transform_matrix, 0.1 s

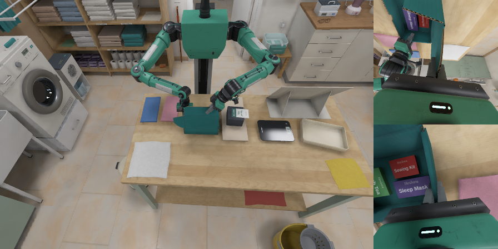R 624 -118 927, 26 0 -97, 0 -100 0, 9. L 735 33 1146, 8 -58 -81, 100 0 10, 2. Base. Camera 1433 -1 1988, -58 -8 -81, -7 100 -5
right matrix: 0.966 0.002 0.260 0.624 0.001 -1.000 0.002 -0.118 0.260 -0.002 -0.966 0.927; gripper: 0.009
left matrix: 0.054 0.995 0.082 0.735 0.817 0.003 -0.577 0.033 -0.574 0.098 -0.813 1.146; gripper: 0.002
base: 0.000 0.000 0.000

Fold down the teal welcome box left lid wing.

right matrix: 0.966 0.001 0.258 0.623 0.001 -1.000 -0.001 -0.119 0.258 0.001 -0.966 0.923; gripper: 0.000
left matrix: 0.141 0.968 0.206 0.729 0.820 0.002 -0.572 0.033 -0.555 0.250 -0.794 1.144; gripper: 0.000
